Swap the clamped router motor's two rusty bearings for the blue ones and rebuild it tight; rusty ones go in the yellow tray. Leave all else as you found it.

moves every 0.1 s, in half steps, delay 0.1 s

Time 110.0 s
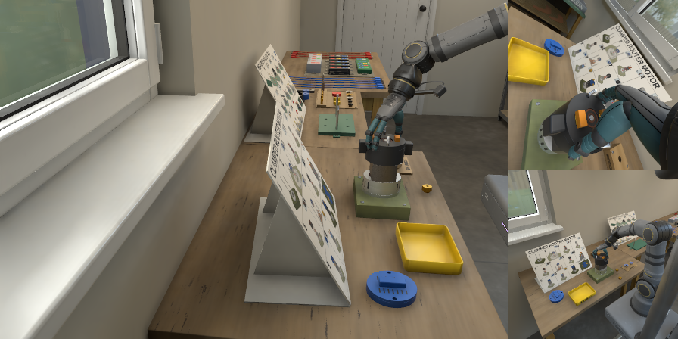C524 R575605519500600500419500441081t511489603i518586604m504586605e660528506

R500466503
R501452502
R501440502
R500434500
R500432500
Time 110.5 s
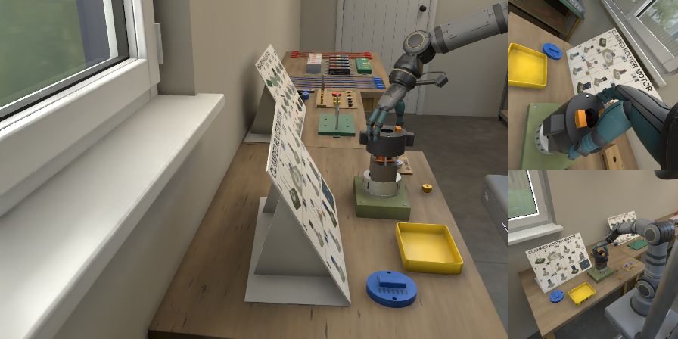C524 R575597519500600500419500441081t511489603i518586604m504586605e663527506

R500438500
R498446501
R500464503
hold
hold
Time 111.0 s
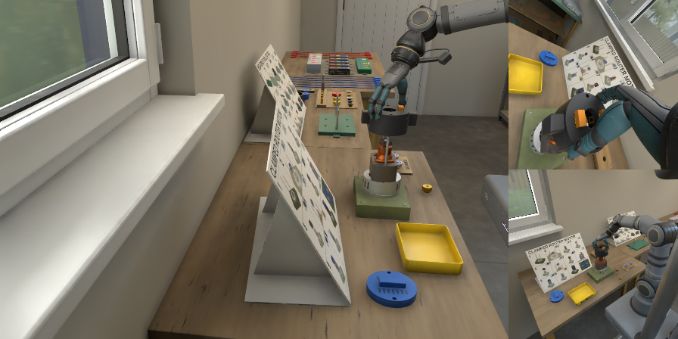C524 R575586519500600500419500441081t512489603i518586604m504586605e665527505

hold
hold
R493490515
R486480532
R473470564
R461470593500498500500
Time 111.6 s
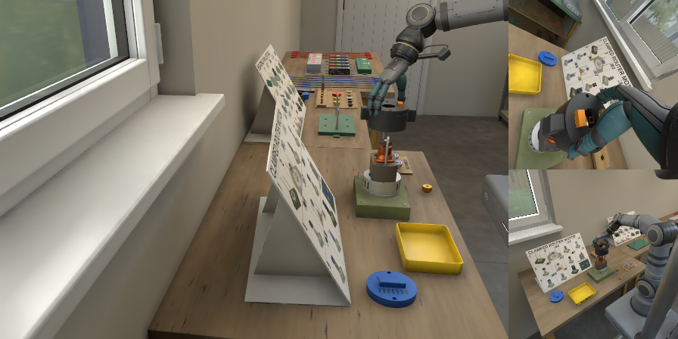C524 R574583521500600500419500441081t512489603i518586604m504586605e664527506

R454482613
R450502618
R452532614
R456560606
R465588588e425548543
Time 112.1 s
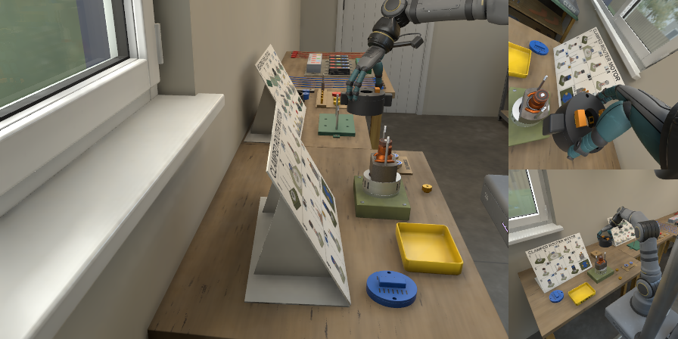C524 R565581543500600500420500440081t512489603i518586604m504586605e645532513

R472606570
R479618550
R486626535
R491630521500498500500
R495628514
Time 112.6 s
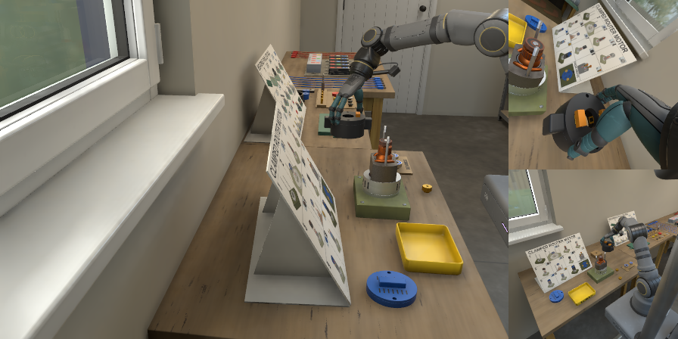C524 R559601557500600500420500440081t512489603i518586604m504586605e632542522

R498616507
R500600503
R500576500
R500558500
R501542502
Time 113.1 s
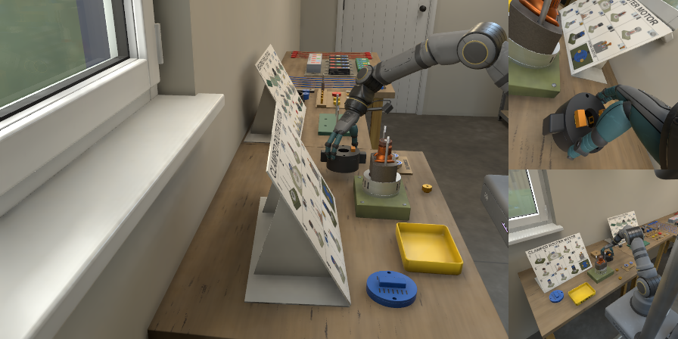C524 R558629559500600499420500439081t512489603i518586604m504586605e626550526

R503532500
R502518499
hold
hold
hold
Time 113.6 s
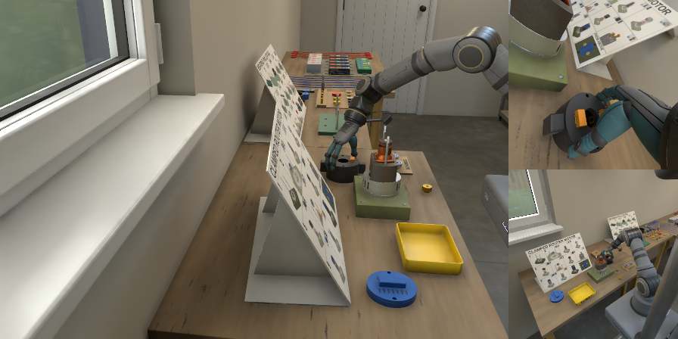C524 R558635559500600500420500440081t512489603i518586604m504586605e625552528

Rt500509502i500493501m500494500
R500500500t499500500i500500501m500500501
R500498500t500499500i500501500m500501500
R500494500t500499500i500501500m500501500
R500480500t500499500i500501500m500502500
R501464502t500499500i500502500m500503500
R500452500t501495497i500507497m500507497
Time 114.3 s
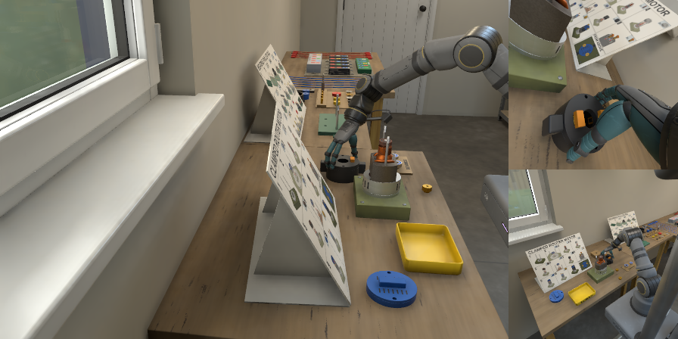C524 R558633559500600500420500440081t512486602i518590603m504589605e625551527

R500450500t501494496i500508495m500509495
R500464500t501496498i499506497m500506497e503490488
Rt500499499i499502499
hold
Ri500499500
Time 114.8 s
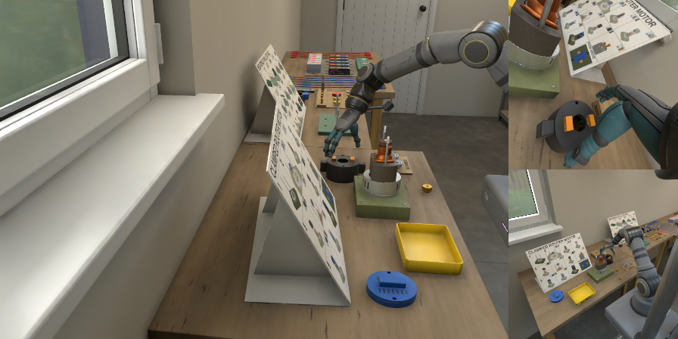C524 R558626559500600500420500440081t513482599i518597600m504598601e627549525

hold
R498498501t500503501i500496502m500496502
R498486501500502500500t500508504i500491505m500491504
R500474497500506500500t500511505i500490505m500487504
R505458489500516500500i500488503m500488502
R509448479500524500500t500509502i500490501m500490500
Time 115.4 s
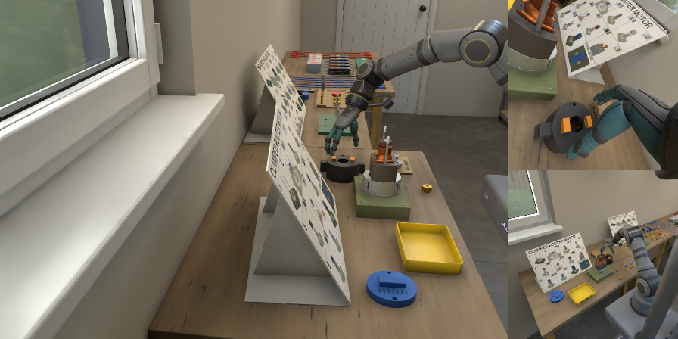C524 R558623559500600500419500441081t512490603i518588605m504587605e627548525

R516440464500532500500t500508501i500490500m500488500
R521440450500534500500i500488500m500488500
R527444438500534500500t500506500i500488500m500488500
R528448430500532500500t500510500i500495500m500495500
R530454426500530500500t500511500i500496500m500496500
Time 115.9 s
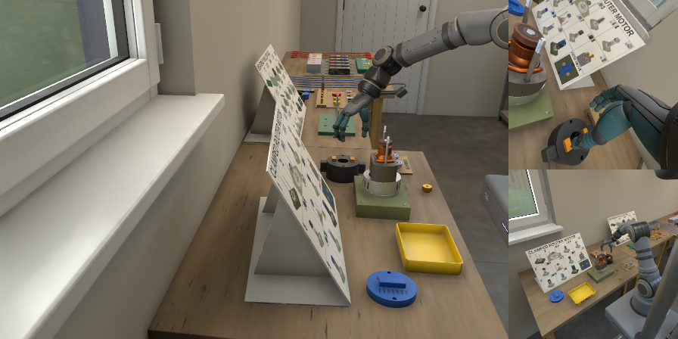C524 R562611550500600500408500462055t512501605i517569605m504569605e638537515

R531460423500530500500t500501500m500499500
R532464422499530498500t501509499i500490499m500494499
R532468422499530498500t500503500i500499500m500499500
R532472422499532498500t500504499
R531476420499534498500t500501500
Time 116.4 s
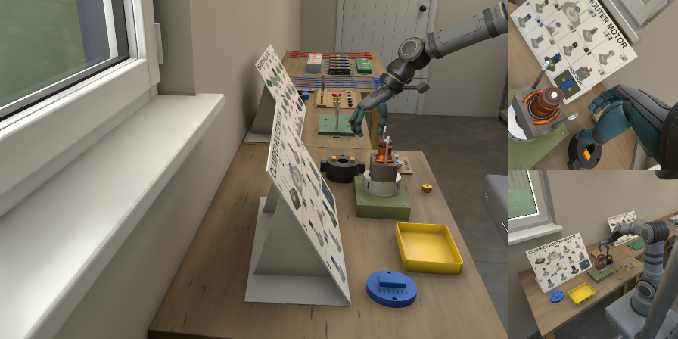C524 R569603533500600500401500484040t513512604i517564605m504565605e657528507

R529482427500536500500
R522490439500536500500
R515498459500534500500
R508508477498528501500
R503516490498518501500
